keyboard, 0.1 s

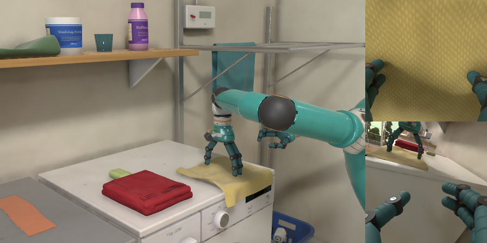R 337 436 1512, -83 10 -55, -55 -33 77, 45, tips 0 -32 145, 12 30 146, -12 30 146. L 131 445 1245, 0 100 0, -66 0 75, 120, tips 0 69 145, 12 -68 147, -12 -68 147. Camera 1317, 0 23 97, 100 0 0

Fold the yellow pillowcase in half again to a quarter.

L> f1
